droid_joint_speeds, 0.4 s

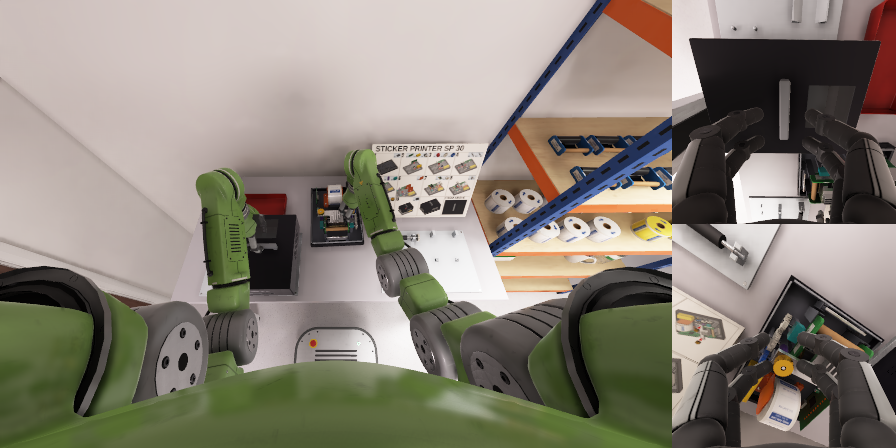R joints -15 13 34 58 132 131 22, 554 -67 112, 0 0 -100, -58 81 0, 29, tips 18 -23 147, 18 23 146, -18 22 146, -18 -22 146. L joints 10 -38 82 69 120 148 -70, 413 254 182, 0 0 -100, 100 0 0, 46, tips 18 31 147, 18 -31 146, -18 -31 147, -18 31 146. Torso joints 842. Base. Head 0 60. Camera 100 1 821, 50 0 -87, 0 -100 0

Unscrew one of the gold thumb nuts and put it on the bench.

[-0.03, 0.03, -0.09, 0.09, -0.03, 0.04, 0.70, 0.77, 0.000, 0.000, 0.000, 0.000, 0.000, 0.000, 0.000, 0.000, 0.000, 0.000, 0.000, 0.000, 0.00, 0.00, 0.00, 0.00, 0.00, 0.00, 0.00, 0.63, 0.000, 0.000, 0.000, 0.000, 0.000, 0.000, 0.000, 0.000, 0.000, 0.000, 0.000, 0.000, 0.000, 0.000, 0.000, 0.000, 0.00, 0.00]
